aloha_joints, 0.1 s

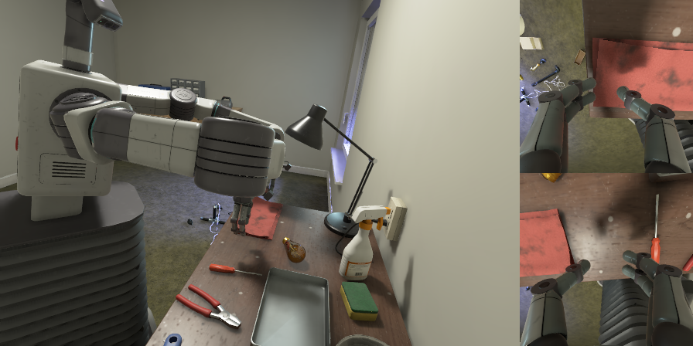R joints 113 67 -116 118 -93 75 8, 440 -267 853, 1 0 -100, -74 -67 0, 46, tips 0 -32 145, 12 31 146, -12 31 146. L joints 100 -7 -119 29 -64 76 -103, 691 -42 828, -1 0 -100, -72 -70 1, 30, tips 0 24 146, 12 -22 147, -12 -23 147. Torso joints 204. Camera 49 -885 1297, 54 77 -35, 83 -54 9
[1.737, -0.117, -2.072, 0.514, -1.125, 1.322, -1.795, 0.23, 0.000, 0.024, 0.146, 0.012, -0.022, 0.147, -0.012, -0.023, 0.147, 1.972, 1.176, -2.017, 2.054, -1.615, 1.314, 0.133, 0.36, 0.000, -0.032, 0.145, 0.012, 0.031, 0.146, -0.012, 0.031, 0.146, 0.204]

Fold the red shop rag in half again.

[1.737, -0.117, -2.072, 0.513, -1.125, 1.322, -1.796, 0.24, 0.000, 0.024, 0.146, 0.012, -0.023, 0.147, -0.012, -0.023, 0.146, 1.972, 1.184, -2.015, 2.058, -1.615, 1.316, 0.094, 0.36, 0.000, -0.032, 0.145, 0.012, 0.031, 0.146, -0.012, 0.031, 0.147, 0.204]
